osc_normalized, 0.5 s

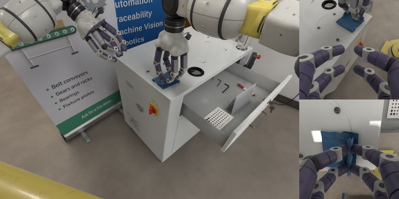R 804 115 906, -1 0 -100, -57 -82 1, 0, tips 30 -10 235, 29 16 235, -29 12 235, -29 -14 235. L 828 399 981, 1 -70 -71, -100 -1 0, 22, tips 30 24 234, 29 -24 235, -29 -24 235, -29 24 235. Camera 149 23 1398, 67 20 -71, 29 -96 0

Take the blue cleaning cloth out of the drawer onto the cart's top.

[0.034, 0.051, -0.013, 0.000, 0.000, 0.000, 1.00, 0.000, 0.000, 0.000, 0.000, 0.000, 0.000, 0.000, 0.000, 0.000, 0.000, 0.000, 0.000, 0.000, 0.000, 0.000, 0.000, 0.000, 0.000, 0.78, 0.000, 0.000, 0.000, 0.000, 0.000, 0.000, 0.000, 0.000, 0.000, 0.000, 0.000, 0.000]
